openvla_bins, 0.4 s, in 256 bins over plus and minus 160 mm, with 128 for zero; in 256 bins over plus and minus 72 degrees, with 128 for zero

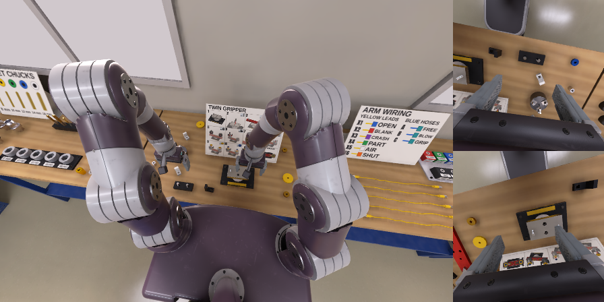R 102 85 734, 0 54 84, -98 -15 10, 94. L -217 63 712, 0 54 84, -99 -12 8, 94. Base. Head 8 57. Camera 850, 0 -54 -84

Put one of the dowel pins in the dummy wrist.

197 142 121 128 144 152 255 136 163 172 128 128 128 255 128 128 128 128 128
